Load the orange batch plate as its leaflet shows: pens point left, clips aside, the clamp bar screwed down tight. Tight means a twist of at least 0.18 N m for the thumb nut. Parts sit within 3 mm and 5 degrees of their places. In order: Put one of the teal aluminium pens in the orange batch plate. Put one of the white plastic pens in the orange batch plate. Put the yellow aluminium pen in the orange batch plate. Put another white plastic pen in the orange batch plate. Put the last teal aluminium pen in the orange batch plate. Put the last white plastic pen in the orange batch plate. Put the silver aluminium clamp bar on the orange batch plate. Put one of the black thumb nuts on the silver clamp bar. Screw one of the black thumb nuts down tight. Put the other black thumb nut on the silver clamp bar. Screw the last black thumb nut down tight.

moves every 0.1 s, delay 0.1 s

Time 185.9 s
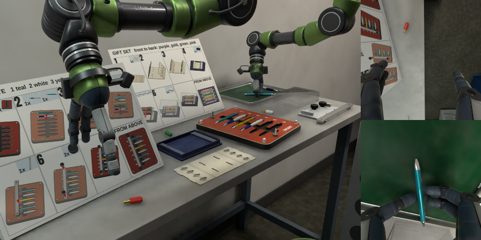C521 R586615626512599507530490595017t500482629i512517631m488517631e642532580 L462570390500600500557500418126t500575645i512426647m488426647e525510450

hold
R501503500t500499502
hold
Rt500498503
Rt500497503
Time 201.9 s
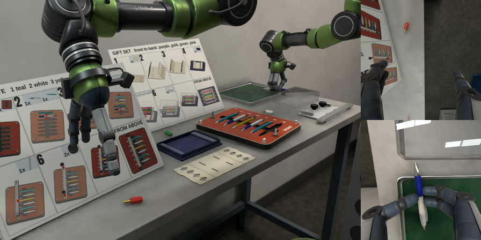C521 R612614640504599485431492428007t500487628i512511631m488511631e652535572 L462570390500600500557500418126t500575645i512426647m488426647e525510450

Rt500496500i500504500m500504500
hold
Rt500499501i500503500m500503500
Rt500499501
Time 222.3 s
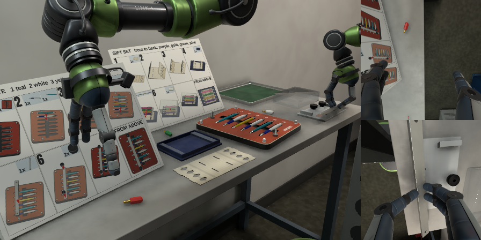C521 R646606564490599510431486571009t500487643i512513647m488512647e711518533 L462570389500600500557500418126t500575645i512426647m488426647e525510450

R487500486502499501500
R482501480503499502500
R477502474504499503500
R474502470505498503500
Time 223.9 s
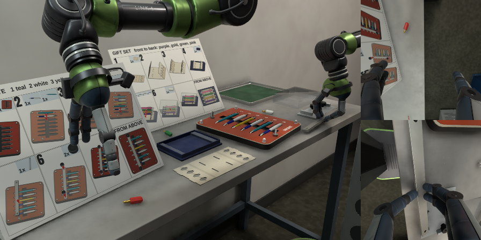C521 R626609542483596524430472565009t500486643i512512646m488512647e698527576 L462570390500600500557500418126t500575645i512426647m488426647e525510450

hold
R498499497
R495499495
R495499494t500513496
hold
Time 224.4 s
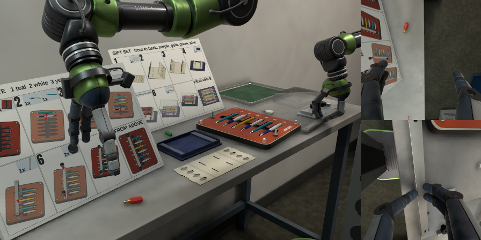C521 R625609542483596523430472565009t500486643i512512646m488512647e698528576 L462570390500600500557500418126t500575645i512426647m488426647e525510450

hold
hold
Rt500516494m500481490
hold
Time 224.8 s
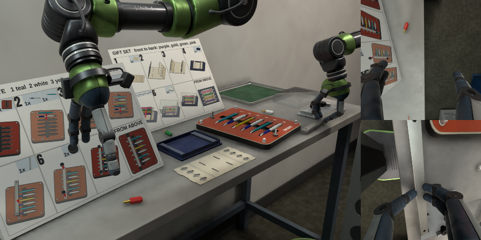C521 R624609541483596523430472565010t500484645i512511646m488511646e696528576 L462570390500600500557500418126t500575645i512426647m488426647e525510450

R501500500t500513495i500486493m500486493
Rt500504499i500495498m500495498
Rt500499500i500501500m500501500
Rt500498500i500502500m500502500
Rt500497500i500504500m500504500
Rt500495500i500506500m500506500
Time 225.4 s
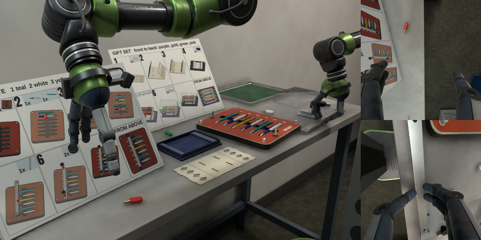C521 R624610541483596523430472565013t500482645i512512646m488512647e696528576 L462570390500600500557500418126t500575645i512426647m488426647e525510450

R501500501t500491500i500512500m500513500
Rt500493500
hold
hold
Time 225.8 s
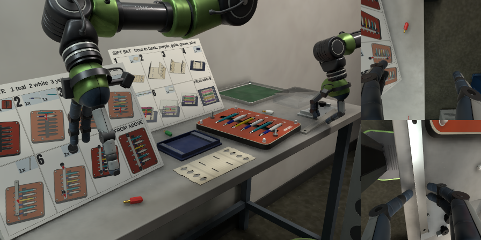C521 R624609541483596523430472565030t500475645i512522646m488522647e696528576 L462570390500600500557500418126t500575645i512426647m488426647e525510450

Ri500502500
hold
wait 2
R500501500497501497500t500501500m500499500
R499502501493501493500t500506499i500496500m500495499
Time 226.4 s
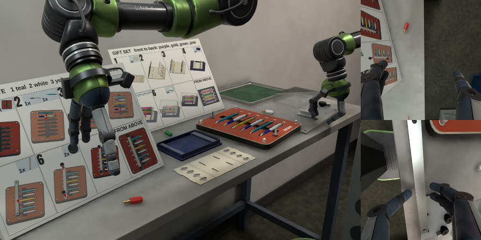C521 R624610541483596523430472565036t500473645i512526646m488526647e697528576 L462570390500600500557500418126t500575645i512426647m488426647e525510450

R499503502490502490500t500501500i500499500m500498500
R499504503489501489500t500506498i500495499m500494498
R499504503489501488500t500501500i500499500m500499500
R498503502489501489500t500499501i500500501m500501501
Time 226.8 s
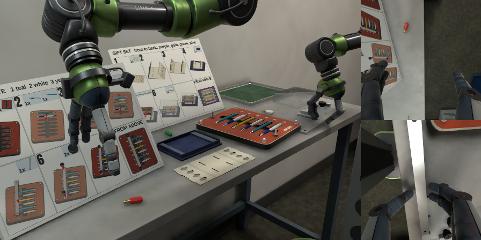C521 R624611541493599514429485568028t500478644i512523646m488521646e696529570 L462570390500600500557500418126t500575645i512426647m488426647e525510450

R499503501492501492500
R499503501495501495500
Rm500501500
R500502500
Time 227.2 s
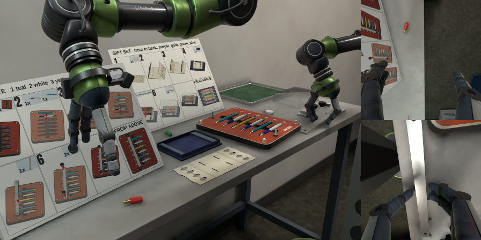C521 R624612541502600505428498570031t500476645i512524647m488523647e692531564 L462570390500600500557500418126t500575645i512426647m488426647e525510450

R501501500
hold
hold
Rt500504500i500495500m500496500
Rt500505500m500495500
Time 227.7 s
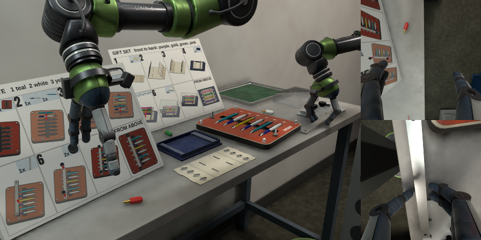C521 R624612541503600505429498570031t500476645i512524647m488524647e692531564 L462570390500600500557500418126t500575645i512426647m488426647e525510450

Rt500505500i500494500m500495500
Rt500505500i500494500m500495500
Rt500505500i500494500m500495500
Rt500501500i500499500m500495500
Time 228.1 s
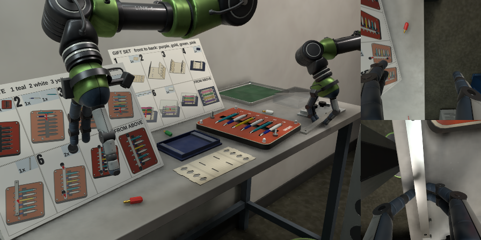C521 R624612541503600505429498570019t500481646i512518647m488518647e692531564 L462570390500600500557500418126t500575645i512426647m488426647e525510450

Rt500504498i500496498m500497498
Rt500510496i500491497m500492497
Rt500517493i500486495m500488495
Rt500517493i500486495
Rt500517493m500487495
hold
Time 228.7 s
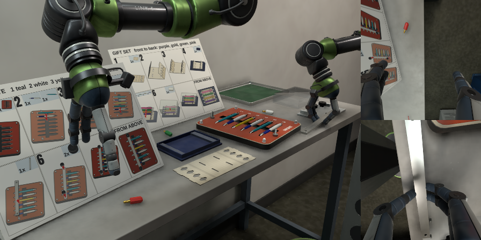C521 R624612541503600505429498570017t500483645i512517647m488517646e692531564 L462570390500600500557500418126t500575645i512426647m488426647e525510450

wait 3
R501499500
hold
hold
R501497500
R501494501
R500491501499500501500
R500488501499500502500
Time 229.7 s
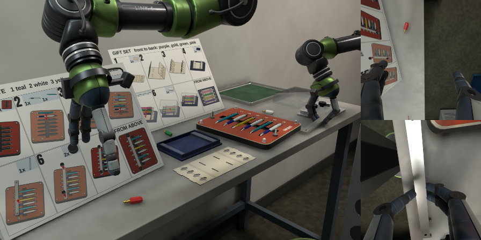C521 R624611541503600505429498570017t500483645i512517647m488517646e692531564 L462570390500600500557500418126t500575645i512426647m488426647e525510450

R500485501497500503500
R501484501497500503500
R502487501
R502492500
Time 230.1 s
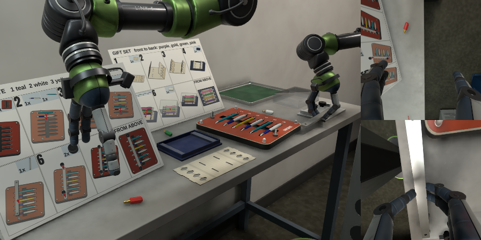C521 R623607542500600503429498570017t500483645i512517647m488517646e694531563 L462570390500600500557500418126t500575645i512426647m488426647e525510450

R501496500499500501500
hold
hold
hold
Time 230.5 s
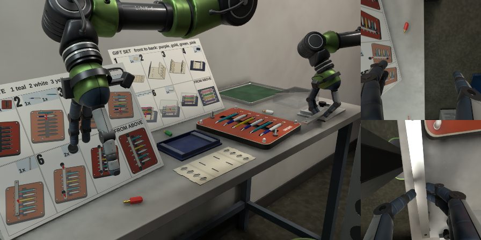C521 R623606542499600501429498570017t500483645i512517647m488517646e695530563 L462570390500600500557500418126t500575645i512426647m488426647e525510450

R498491502
R493483504
R482478506500505501500
R471480507501512502500
R465484507501518502500
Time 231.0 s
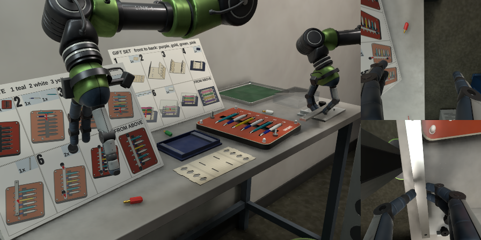C521 R621602542499600501429498571017t500483645i512517647m488517646e695531562 L462570390500600500557500418126t500575645i512426647m488426647e525510450

R464488506500521501500
R465491504500523500500
R466493502500523500500
R466494501501523500500
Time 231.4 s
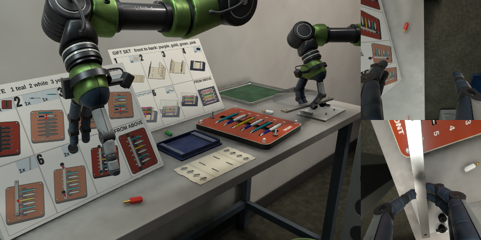C521 R610598544498600502445497583017t500483645i512517647m488517646e688533560 L462570389500600500557500418126t500575645i512426647m488426647e525510450

R466494501502523500500
R465495501502523500500
R464497499503523501500
R463498496502523502500
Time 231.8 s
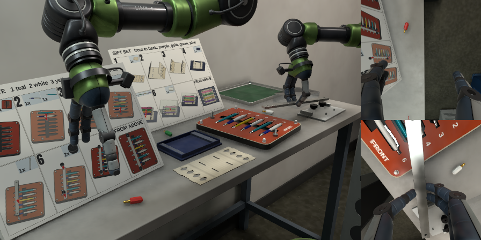C521 R599596545499600504467496594017t500483645i512517647m488517646e681534559 L462570390500600500557500418126t500575645i512426647m488426647e525510450

R463499493502524502500
R462498489500524502500
R462499486499524502500
R463500483498523502500
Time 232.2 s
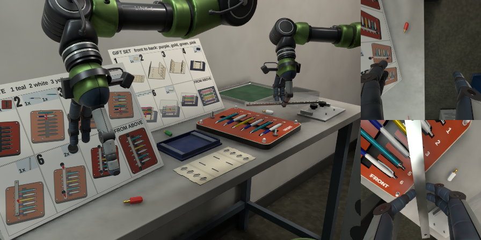C521 R587596543500600507492493599017t500483645i512517647m488517646e673536559 L462570390500600500557500418126t500575645i512426647m488426647e525510450

R465500481497523501500t500515494i500485494
R466499478496523501500
R466498477496523500500
R466498476496523500500
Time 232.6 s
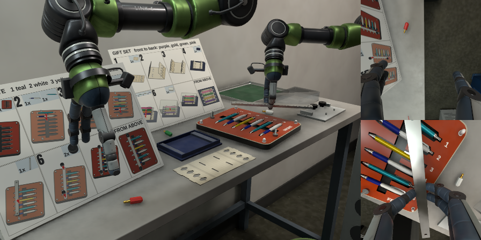C521 R576596538500600504517496598017t500483645i512516647m488517646e665536559 L462570390500600500557500418126t500575645i512426647m488426647e525510450

R465498477497523499500
R466500479499523499500
R465502481500523498500
R464504482502523499500
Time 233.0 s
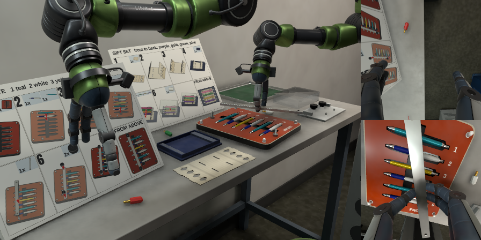C521 R564596531502600501541498591017t500483645i512516647m488517646e656536558 L462570390500600500557500418126t500575645i512426647m488426647e525510450

R464504482503522500500
R469503483503519501500
R476501486502515501500
R486500490501510501500
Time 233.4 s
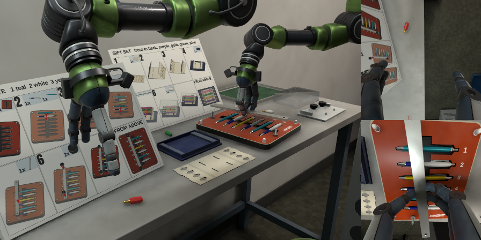C521 R553598525504600503562495579017t500483645i512516647m488517646e646535556 L462570390500600500557500418126t500575645i512426647m488426647e525510450

R493499495
hold
hold
hold
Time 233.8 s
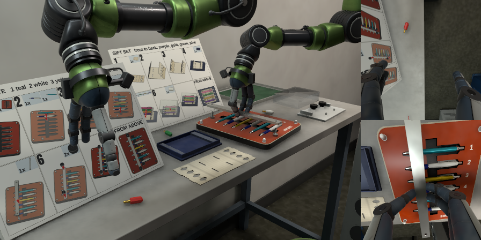C521 R549598523504600504568495573017t500483645i512516647m488517646e643534554 L462570390500600500557500418126t500575645i512426647m488426647e526510450

hold
R503504499499500501500
R504507498
R504510499
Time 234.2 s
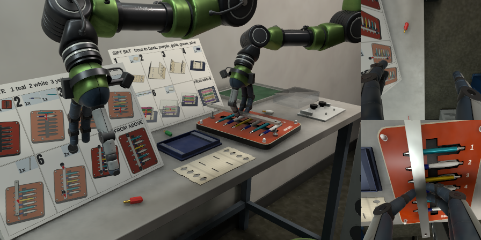C521 R549598523504600503568495573017t500483645i512516647m488517646e643534554 L462570390500600500557500418126t500575645i512426647m488426647e525510450

R503508500
hold
R501502500499501500500
hold
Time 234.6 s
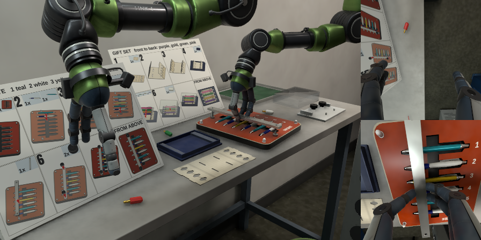C521 R550601523503600503568496573017t500483645i512516647m488517646e644534555 L462570390500600500557500418126t500575645i512426647m488426647e525510450

hold
hold
R501501500
R501502501
R502503500
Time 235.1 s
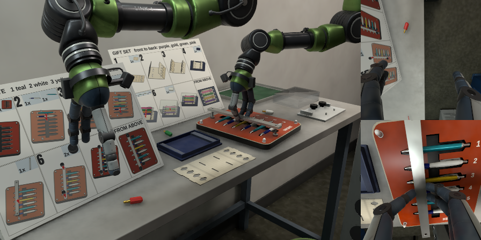C521 R550601523503600502569496572017t500483645i512516647m488517646e644534555 L462570390500600500557500418126t500575645i512426647m488426647e525510450

R502503500
R502503499
R501504500
hold
